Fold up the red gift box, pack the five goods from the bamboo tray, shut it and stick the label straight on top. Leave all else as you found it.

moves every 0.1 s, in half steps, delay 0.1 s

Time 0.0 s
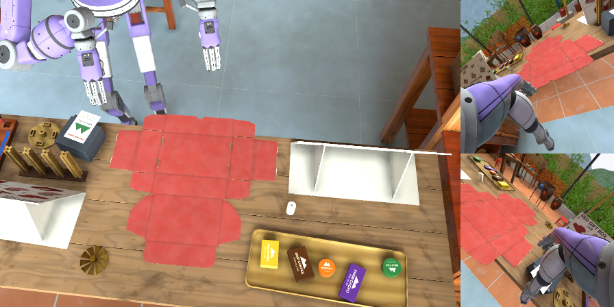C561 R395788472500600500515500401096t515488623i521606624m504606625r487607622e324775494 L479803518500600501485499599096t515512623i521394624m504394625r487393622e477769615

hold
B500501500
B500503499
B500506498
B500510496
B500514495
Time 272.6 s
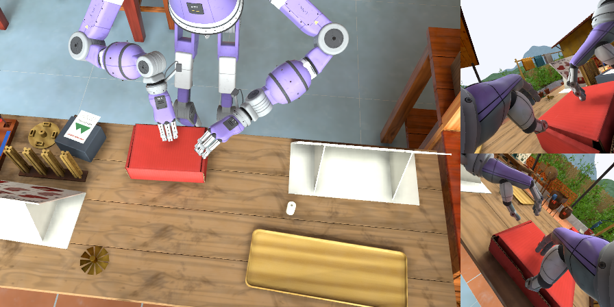C561 R449810447501600499524498403062t514508625i521585625m504585625r487586621e379781508 L478804424442575468548563561044t515483624i521424625m504424625r487423622e575758491

R504512516529500508500 L520480499
R502514514523500505500 L522480497
R501514510513500504500 L522480497
R499512506 L524478499
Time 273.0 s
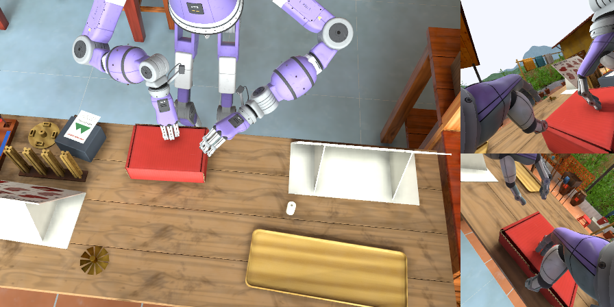C561 R450812451496598517523518404062t514508625i521586625m504585625r487586621e383781503 L482800424442575468548563561044t515483624i521424625m504424625r487423622e578755494

Ri501499500 L522478499
L512488500
R500506502 L504496499
hold
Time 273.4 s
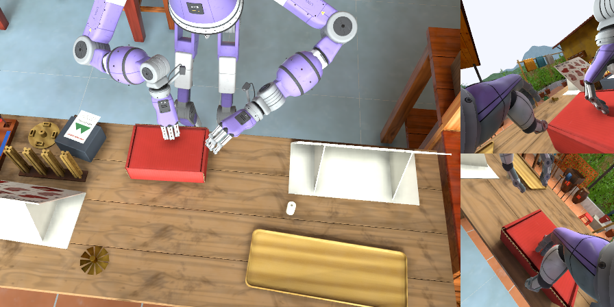C561 R450813452495598519523519405062t514508625i521586625m504585625r487586621e383781503 L487796424442575468548563561044t515483624i521424625m504424625r487423622e581753497

hold
R492462503t501502500i500496500m500497500r500497500 L504498485501498496500t500498500i500503500m500503500r500503500
R482424501496500501500t501508500i500491500m500492500r500491500 L508494471503498490500t500492500i500508500m500508500r500509500
R460424491474508500500t500511500i500487500m500488500r500488500e458472504 L511490464504498485500t500489500i500512500m500512500r500513500
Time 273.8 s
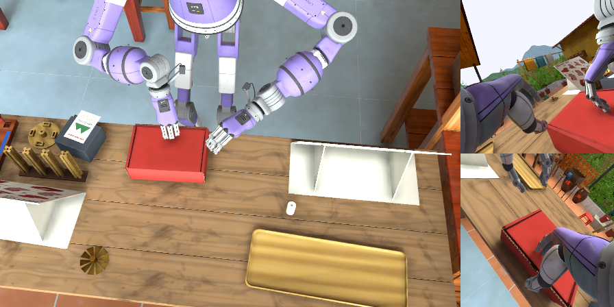C561 R449810452495598519523520405061t515508625i521585625m504584625r487586621e383780502 L487796423443576469548562562043t515483624i521425625m504425625r487424622e581752496

R440448486455514498500t500511500i500489500m500489500r500489500e437482541 L511494466504498485500t500489500i500512500m500512500r500513500
R427460480447516497500t500504500i500495500m500495500r500495500e429488567 L511492466504496485500t500489500i500512500m500512500r500511500
R422466479445516498500t500503500i500498500m500497500r500497500e430488578 L512494468504496485500t500490500i500505500m500505500
R424474478443516498500m500499500e435488586 L511492464504496485500t500497500i500504500m500504500
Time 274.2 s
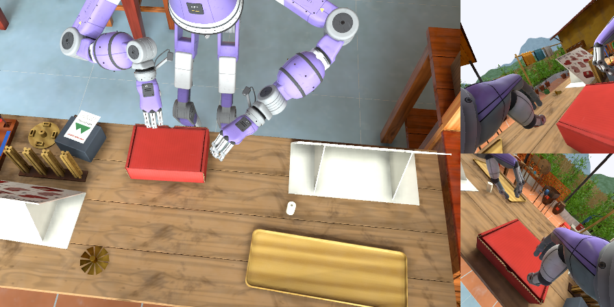C561 R438797448497600492515492401037t515520625i521572625m504572625r487573621e372776509 L489794415452582470553555564016t515470624i521439626m504439625r487439622e579740487

R428480478445516498500t501509498i500494499m500496499e448488588 L511494466504498485500t500498500m500501500
R424484478445516498500t500502500i500499500m500499500 L511492466502498486500t500496498i499505499m500503499
R424488478443516500500m500501500 L509494466502496486500t500498500i500501500m500501500
R424496478443516500500 L509496466504496485500t500496499i500502499m500501499
